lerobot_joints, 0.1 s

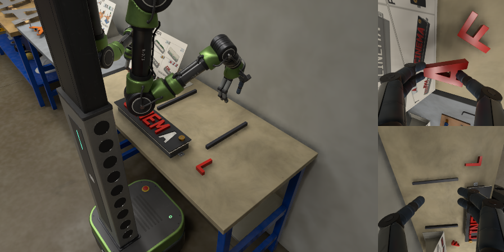R joints 23 -17 138 15 -85 161, 373 -313 273, 0 1 -100, -100 0 0, 64, tips 0 -41 145, 12 40 147, -12 40 147. L joints 30 -9 103 -20 -111 -31, 348 415 95, 26 16 -95, -97 2 -26, 57, tips 0 37 145, 12 -37 147, -12 -38 147. Torso joints 826. Base. Camera -412 -993 961, 49 59 -64, 77 -64 0
{"right_j1.pos": 22.9, "right_j2.pos": -16.6, "right_j3.pos": 138.5, "right_j4.pos": 14.9, "right_j5.pos": -84.5, "right_j6.pos": 160.9, "right_grip.pos": 51, "right_thumb_x.pos": 0.0, "right_thumb_y.pos": -41.1, "right_thumb_z.pos": 145.2, "right_index_x.pos": 11.5, "right_index_y.pos": 40.0, "right_index_z.pos": 146.8, "right_middle_x.pos": -11.5, "right_middle_y.pos": 40.0, "right_middle_z.pos": 146.7, "left_j1.pos": 29.7, "left_j2.pos": -9.5, "left_j3.pos": 103.1, "left_j4.pos": -20.2, "left_j5.pos": -110.9, "left_j6.pos": -30.9, "left_grip.pos": 45, "left_thumb_x.pos": 0.0, "left_thumb_y.pos": 36.6, "left_thumb_z.pos": 144.5, "left_index_x.pos": 11.5, "left_index_y.pos": -37.1, "left_index_z.pos": 146.6, "left_middle_x.pos": -11.5, "left_middle_y.pos": -37.9, "left_middle_z.pos": 146.6, "t1.pos": 826.2, "forward.pos": 0.0, "left.pos": 0.0, "turn_left.pos": 0.0}

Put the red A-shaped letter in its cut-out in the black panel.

{"right_j1.pos": 23.0, "right_j2.pos": -16.6, "right_j3.pos": 138.5, "right_j4.pos": 15.0, "right_j5.pos": -84.5, "right_j6.pos": 160.9, "right_grip.pos": 51, "right_thumb_x.pos": 0.0, "right_thumb_y.pos": -40.6, "right_thumb_z.pos": 145.2, "right_index_x.pos": 11.5, "right_index_y.pos": 40.3, "right_index_z.pos": 146.8, "right_middle_x.pos": -11.5, "right_middle_y.pos": 40.3, "right_middle_z.pos": 146.7, "left_j1.pos": 19.9, "left_j2.pos": -13.4, "left_j3.pos": 108.2, "left_j4.pos": -12.2, "left_j5.pos": -110.6, "left_j6.pos": -19.7, "left_grip.pos": 34, "left_thumb_x.pos": 0.0, "left_thumb_y.pos": 12.0, "left_thumb_z.pos": 138.7, "left_index_x.pos": 11.5, "left_index_y.pos": -15.7, "left_index_z.pos": 142.6, "left_middle_x.pos": -11.5, "left_middle_y.pos": -15.1, "left_middle_z.pos": 142.5, "t1.pos": 826.2, "forward.pos": -0.1, "left.pos": 0.0, "turn_left.pos": 0.0}
